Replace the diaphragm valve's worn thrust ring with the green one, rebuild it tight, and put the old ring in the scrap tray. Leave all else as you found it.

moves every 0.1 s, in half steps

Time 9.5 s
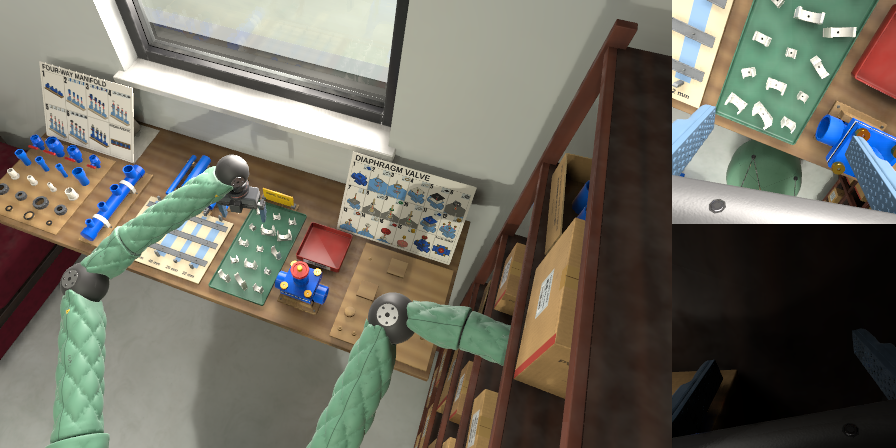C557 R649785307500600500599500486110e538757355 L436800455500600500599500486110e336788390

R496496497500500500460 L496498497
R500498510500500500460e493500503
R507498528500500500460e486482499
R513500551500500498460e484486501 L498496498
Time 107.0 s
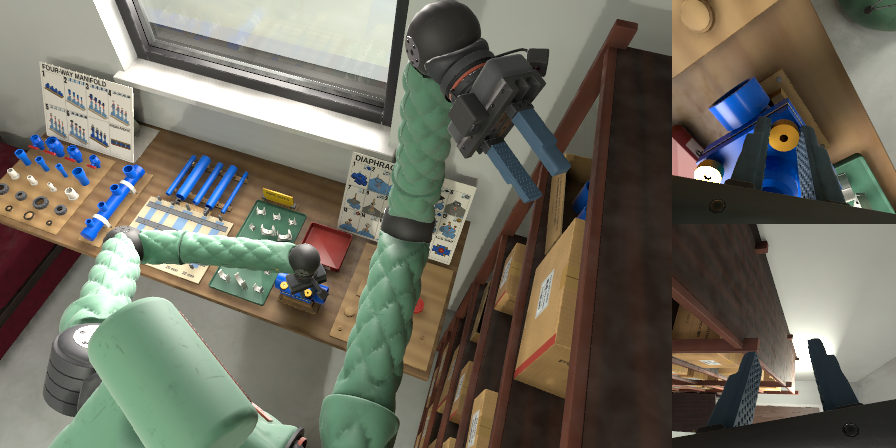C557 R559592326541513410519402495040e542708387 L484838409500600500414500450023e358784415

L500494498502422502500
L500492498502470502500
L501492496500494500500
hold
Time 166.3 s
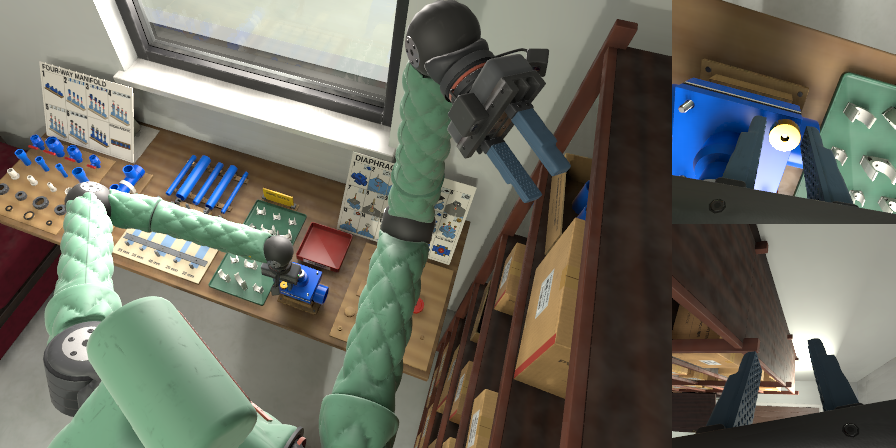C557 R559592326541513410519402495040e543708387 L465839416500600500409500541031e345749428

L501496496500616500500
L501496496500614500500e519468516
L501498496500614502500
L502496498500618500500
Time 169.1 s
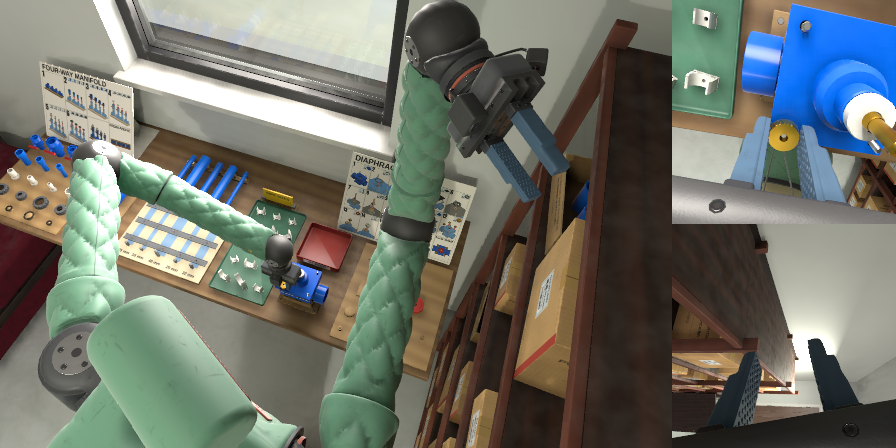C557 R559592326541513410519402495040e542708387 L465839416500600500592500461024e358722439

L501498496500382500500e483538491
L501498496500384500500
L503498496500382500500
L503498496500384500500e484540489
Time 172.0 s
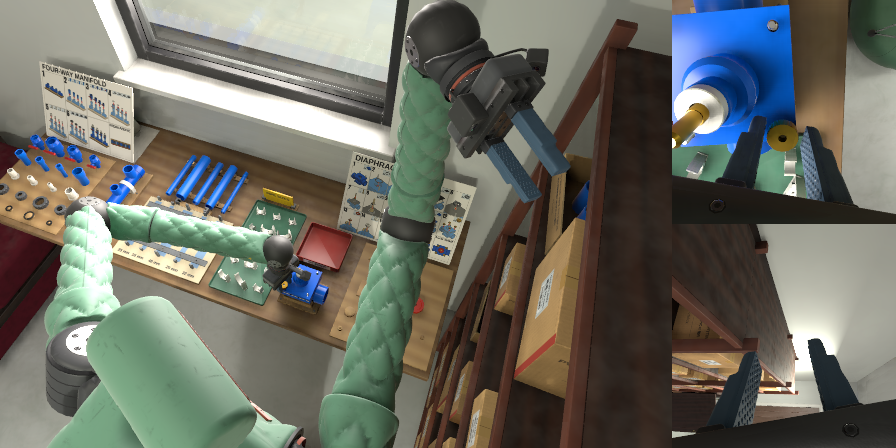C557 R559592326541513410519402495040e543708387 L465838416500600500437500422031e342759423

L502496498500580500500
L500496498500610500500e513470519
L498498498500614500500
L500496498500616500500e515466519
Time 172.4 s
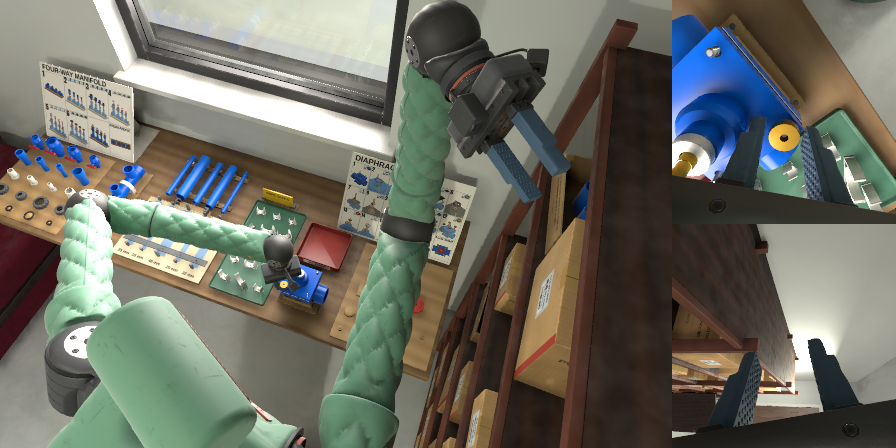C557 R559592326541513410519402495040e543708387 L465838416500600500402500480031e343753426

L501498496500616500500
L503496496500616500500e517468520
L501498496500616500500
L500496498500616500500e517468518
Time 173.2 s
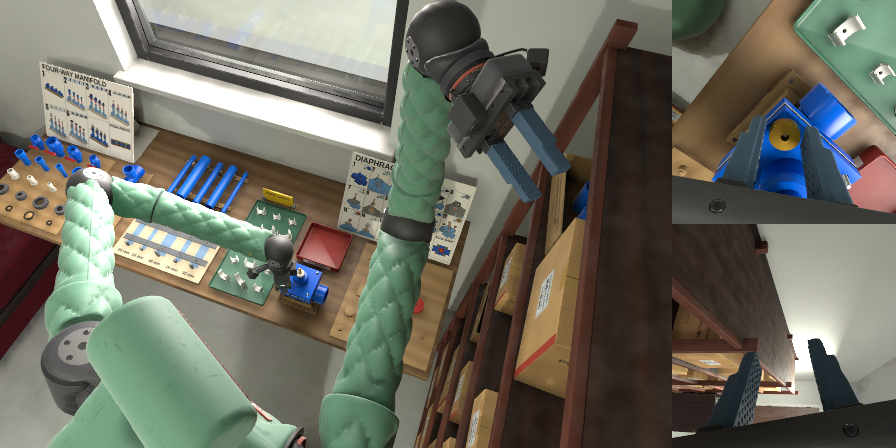C557 R559592326541513410519402495040e543708387 L465838416500600500494500600031e349740433

L501496496500614500500
L501496496500616500500e520470514
L501498496500616500500
L500498498500616500500e526464515
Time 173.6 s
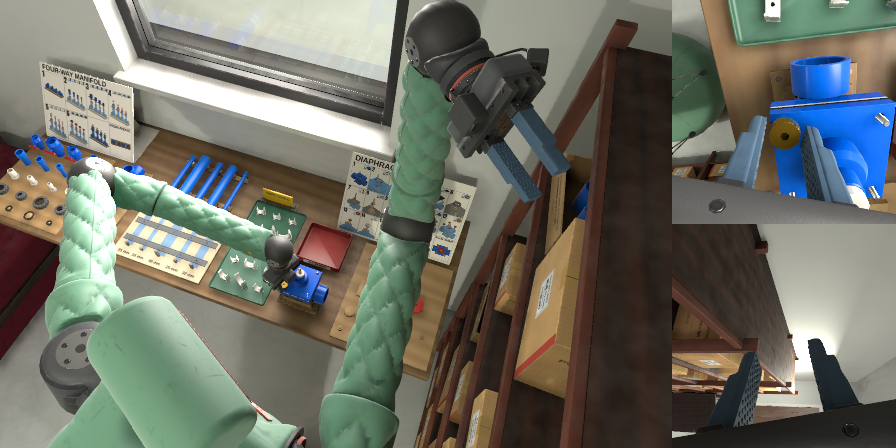C557 R559592326541513410519402495040e543708387 L465838416500600500572500569031e352733435

L500496498500612500500
L502494498500616500500
L501498496500616502500e528470514
L501498496500618500500
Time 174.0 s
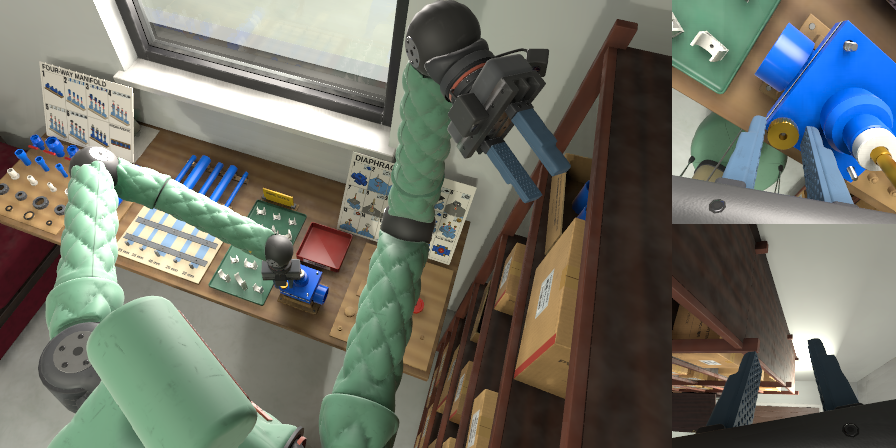C557 R559592326541513410519402495040e543708387 L465838416500600500600500493031e356725438

L500496498500616500500e530466512
L500496498500614500500
L500496498502614500500e532462512
L501498496502616500500
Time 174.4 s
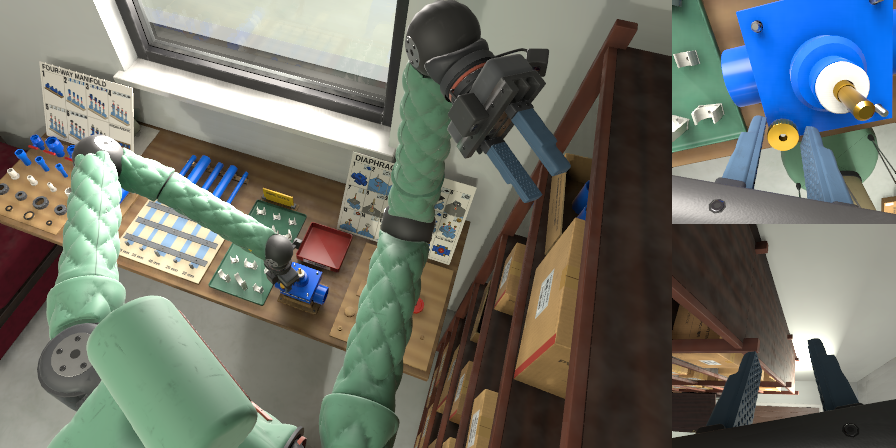C557 R559592326541513410519402495040e542708387 L465838416500600500569500427031e361717440

L501496496500592502484
L501496496500544502500
hold
hold
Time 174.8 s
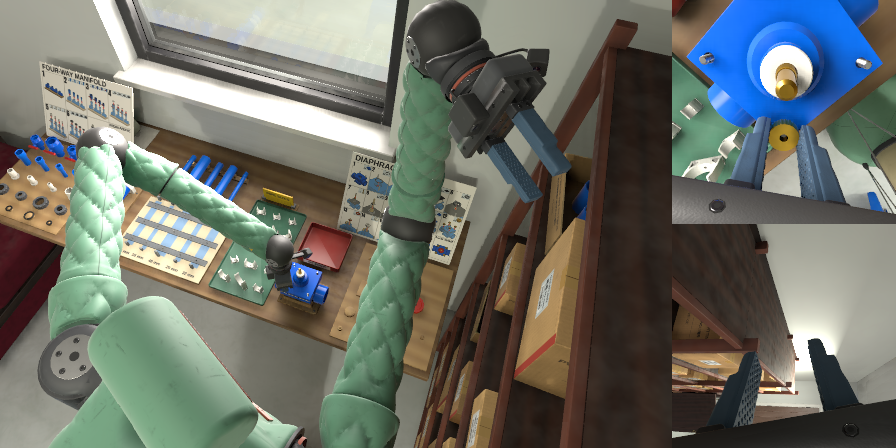C557 R559592326541513410519402495040e542708387 L465838416500600500522500403023e364713441

hold
hold
L498498498500474500500
L500498498500430500500e491526496
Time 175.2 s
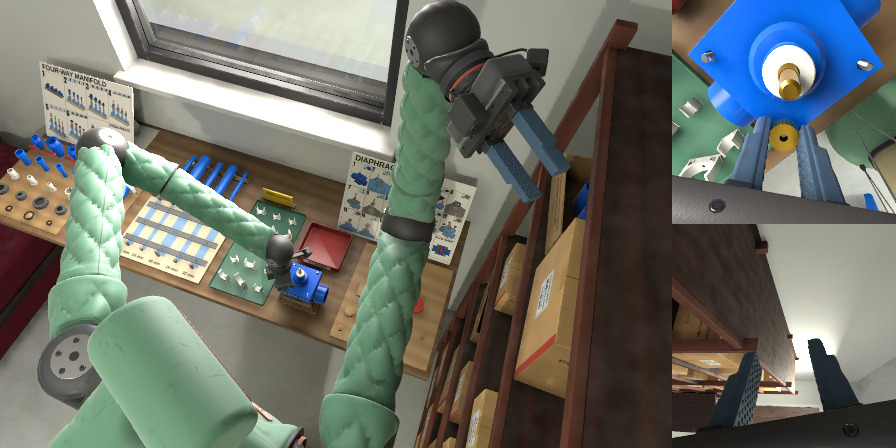C557 R559592326541513410519402495040e542708387 L465838416500600500525500403023e363714441

L501498496500396500500
L501498496500384500500
L501498496500384500500e485542491
L501498496500384500500
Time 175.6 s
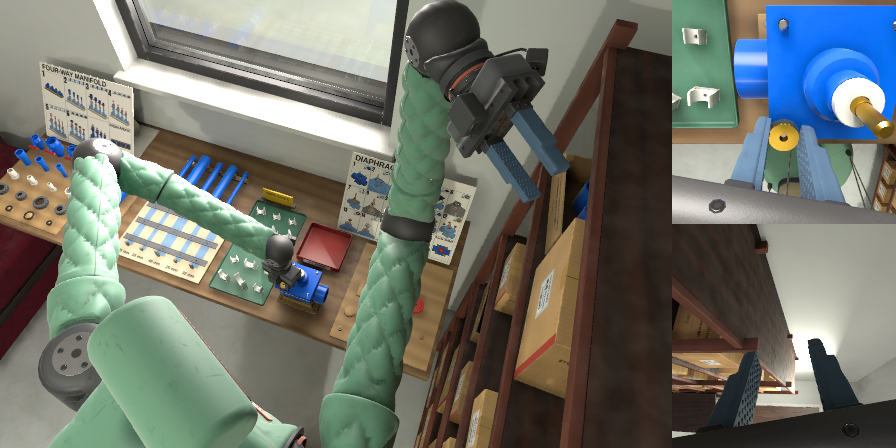C557 R558592327541513410519402495040e542708387 L465838416500600500589500454023e358721439

L501498496500384500500e485538491
L501498496500386500500
L501498496500384500500
L503498496500384498500e488536489
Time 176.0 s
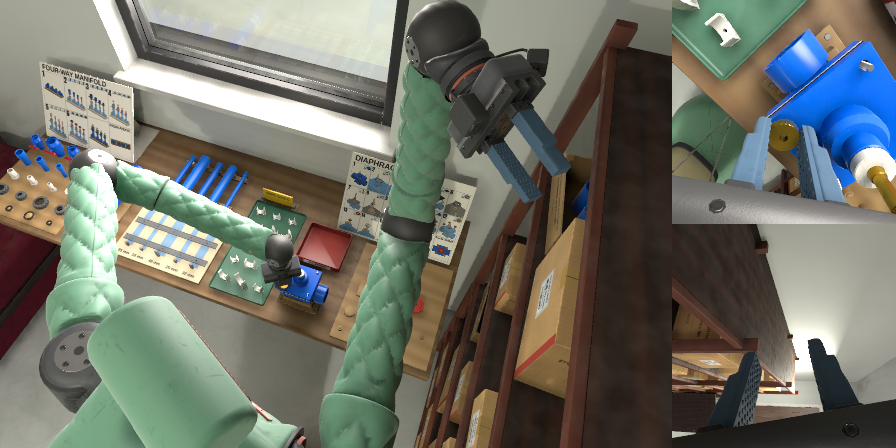C557 R559592326541513410519402495040e543708387 L465838416500600500593500537023e353729437

L503498496500384498500
L503498496500386500500
L503498496500386500500e490538488
L503498496500384498500
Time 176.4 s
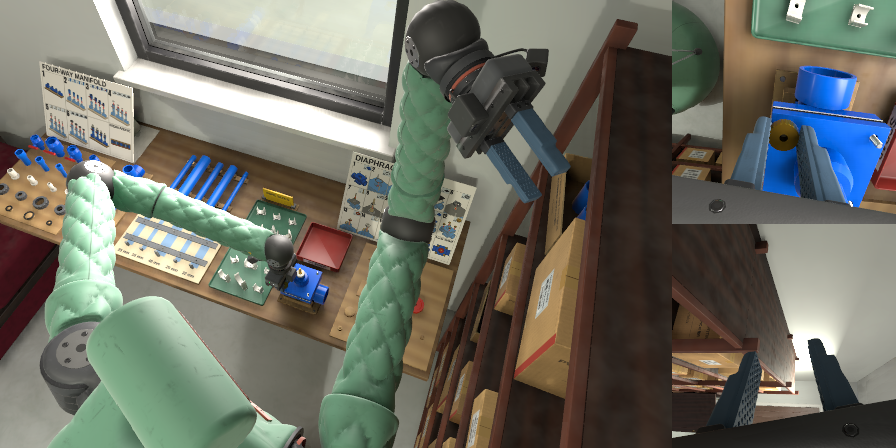C557 R559592326541513410519402495040e543708387 L465838416500600500533500594023e350736434

L503498496502384498500e492534488
L502498498502382500500
L502498498500386500500
L502498498500386498500e492534486
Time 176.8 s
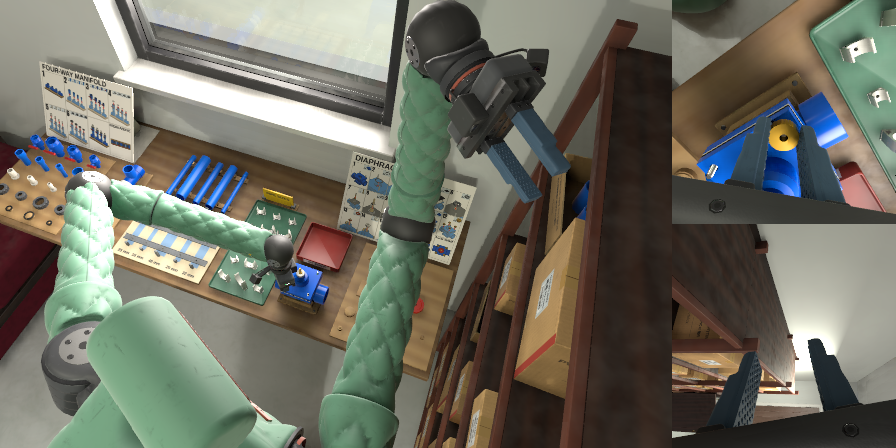C557 R559592326541513410519402495040e543708387 L465838416500600500451500587023e347744431

L502498498502384500500
L502498498502384500500
L502498498502384500500e494534487
L500500498500386500500
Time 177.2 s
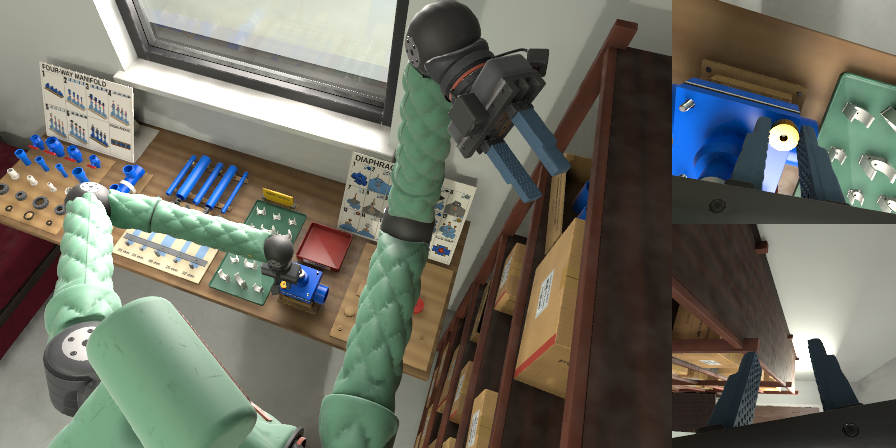C557 R559592326541513410519402495040e543708387 L465838416500600500402500521023e345750428

L500498498500382500500e495534485
L500498498502384500500
L500496498502384500500e497532485
L500494498500404500500
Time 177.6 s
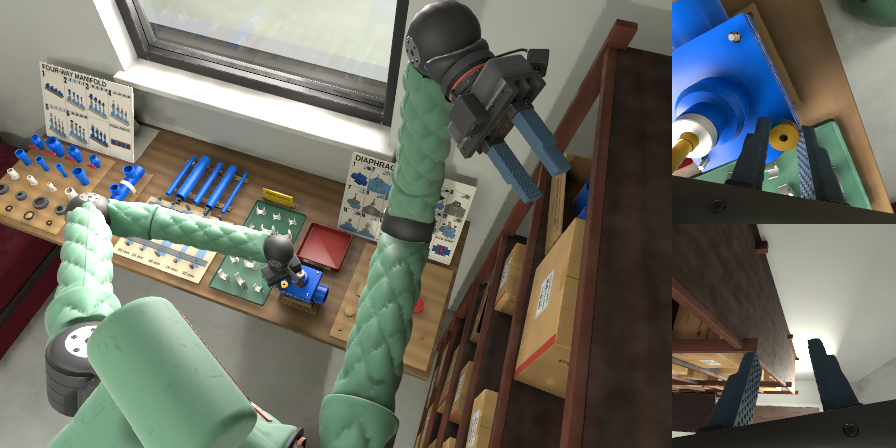C557 R559592326541513410519402495040e543708387 L465838416500600500420500440023e343757424

L500492498500444500500
L501492496
hold
L501494496500500500500
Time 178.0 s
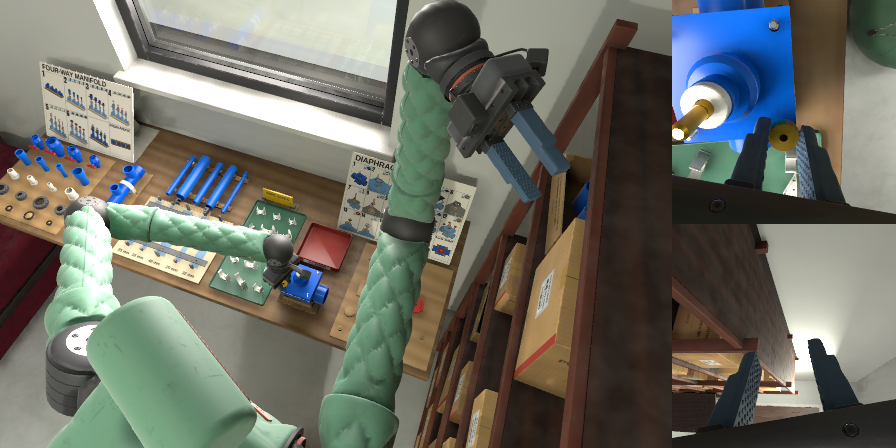C557 R559592326541513410519402495040e543708387 L465837416500600500437500422023e342759423

hold
hold
L501474496
L503454494500504500500
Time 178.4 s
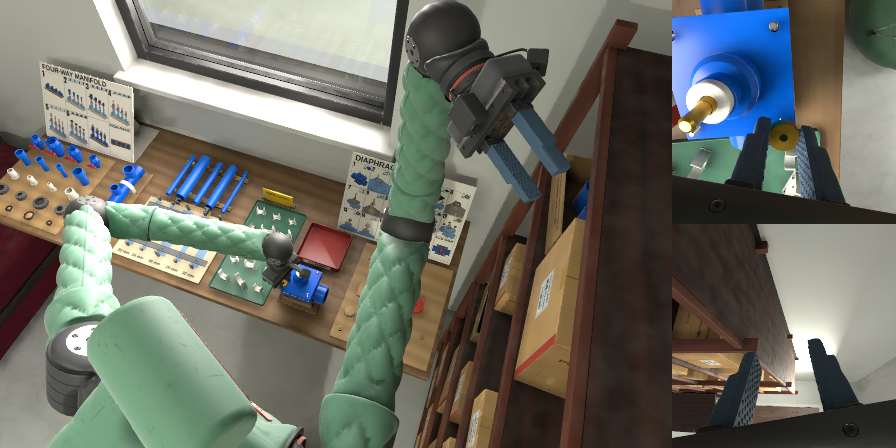C557 R559592326541513410519402495040e543708387 L465835416500600500437500422023e342758423

L512454482500516500500
L523470464500532500500e531490518
L547486446500554500500e558500526
L571496438500576500500e588508531
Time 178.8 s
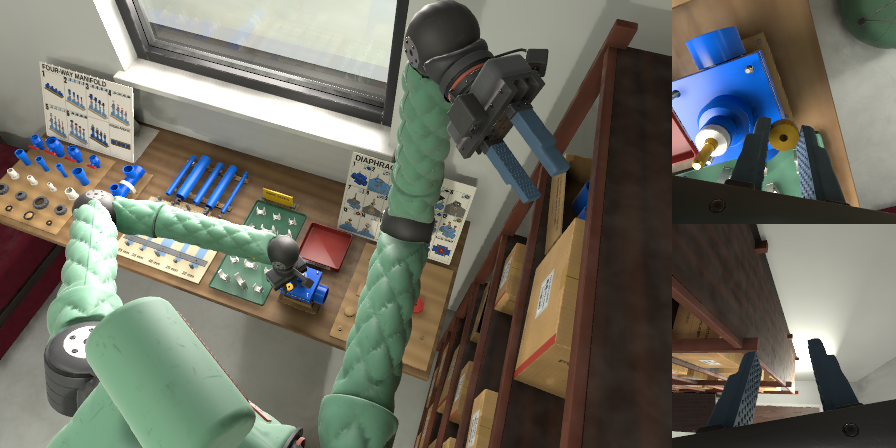C557 R558592326541513410519402495040e543708387 L472829408500600500417500445023e347756427

L595510441500592502500e616514535
L614520449502602500500e636512534
L619534452500606500500e641510529
L619540452500608500500e643508521
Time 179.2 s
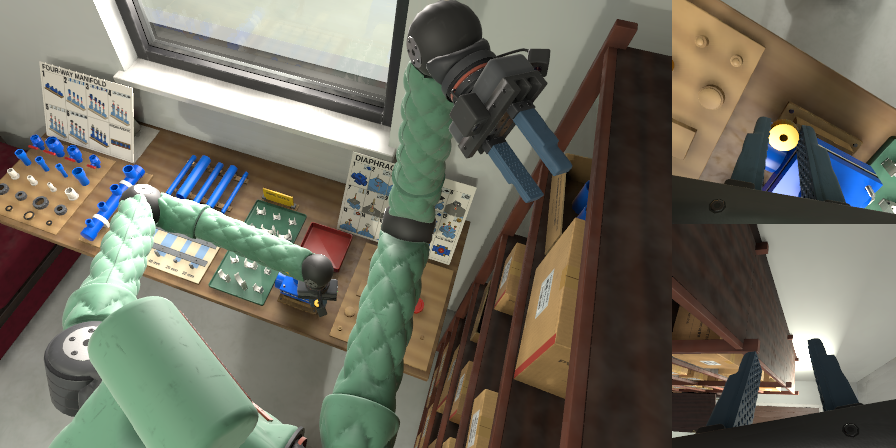C557 R559593327541513410519402495040e543708387 L493834398499600500400499506023e374758434

L621544452500608498500e648506512
L621544452500608498500e648504504
L617544453500606498500e643498497
L619544452500608498500
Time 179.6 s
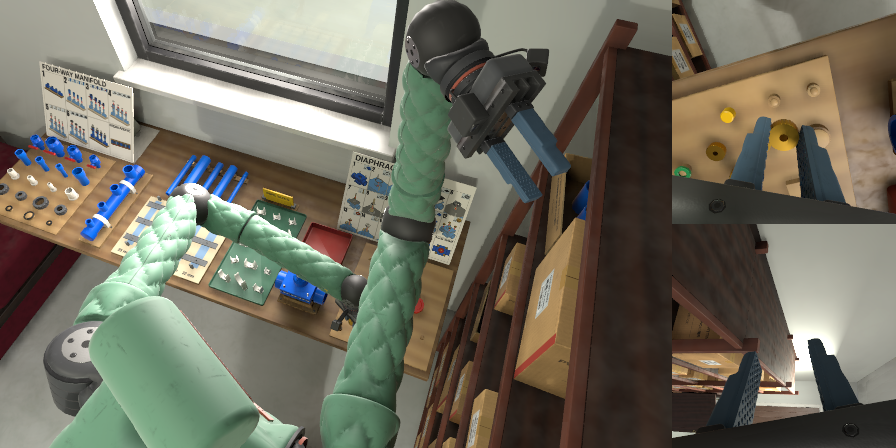C557 R559592326541513410519402495040e542708387 L521845387500600500443500582023e406759435

L617544453500606498500
L615542455500604500500
L595538463500586500500
L573536471500568498500
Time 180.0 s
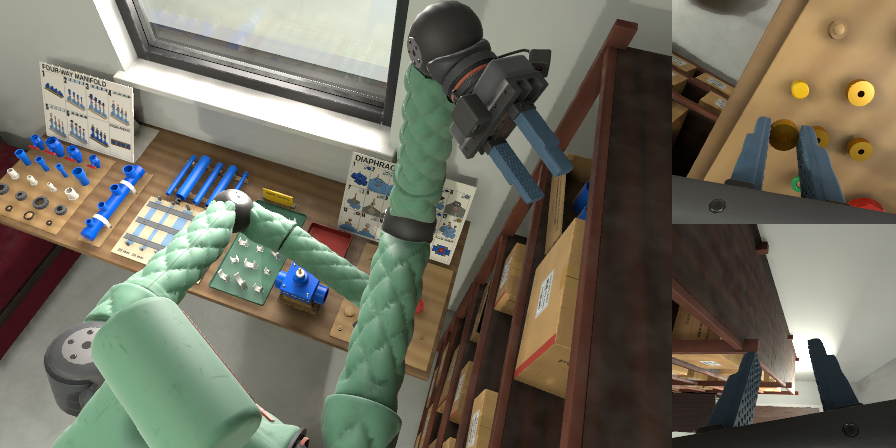C557 R560593326541513410519402495040e542708387 L544855379499600500509500600023e434758430

L542542482500540498500
L516546491500518498500
L500532498
L498516500
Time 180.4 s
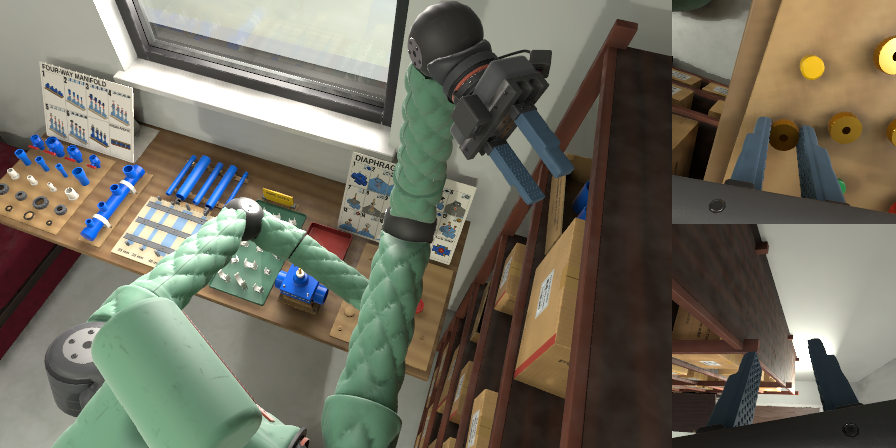C557 R559593326541513410519402495040e542708387 L548863377500600500522500598023e441761426

hold
L498500498500500500500
hold
hold
